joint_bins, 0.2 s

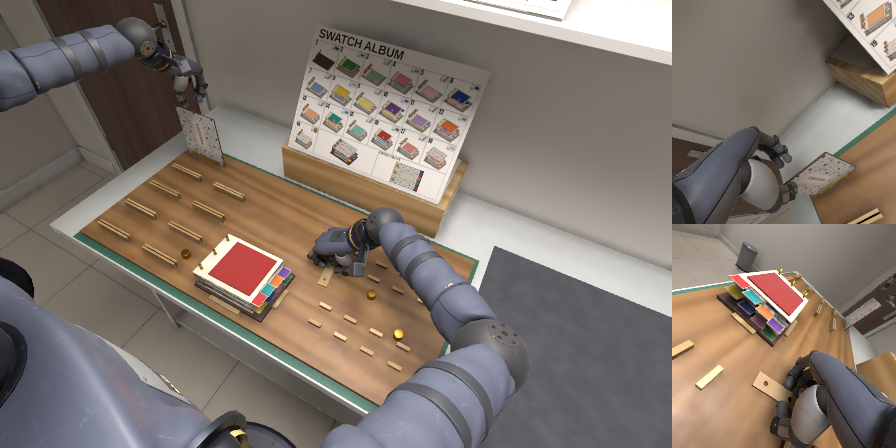R joints 66 23 -88 73 103 -53 -59, 531 -10 8, 0 0 -100, -11 99 0, 9, tips 17 29 107, 18 62 108, 6 44 74, -10 41 66, -21 39 59. L joints 95 57 -98 65 78 -53 11, 680 485 213, 0 17 -99, -100 0 0, 26, tips 14 -27 124, 23 -67 125, 6 -67 126, -10 -40 66, -21 -39 60. Torso joints 706. Base. Camera 92 -241 748, 58 29 -76, 48 -87 3

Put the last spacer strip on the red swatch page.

128 128 128 128 128 128 129 18 128 129 127 128 128 127 128 128 127 128 128 127 128 128 127 128 128 128 128 128 128 128 68 128 128 128 128 128 128 128 128 128 128 128 128 128 128 128 128 128 128 128
